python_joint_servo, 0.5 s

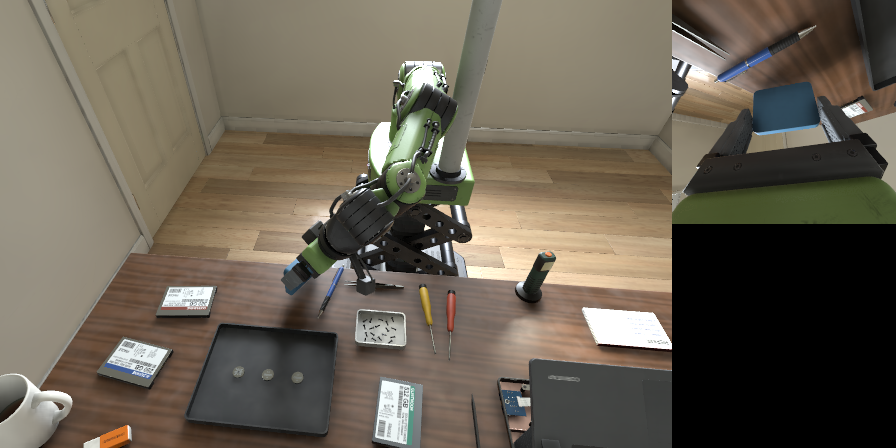R joints -90 71 -28 44 22 76 88, 241 488 64, 47 -27 -84, 52 85 2, 89. Torso joints 100. Camera 133 971 623, 8 -73 -68, -99 -10 -1
arm.servo_j([-1.563, 1.240, -0.487, 0.775, 0.388, 1.332, 1.536])
arm.gripper.move(0.089)
torso.move(0.100)

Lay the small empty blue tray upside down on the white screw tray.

arm.servo_j([-1.559, 1.266, -0.503, 0.639, 0.588, 1.444, 1.828])
arm.gripper.move(0.081)
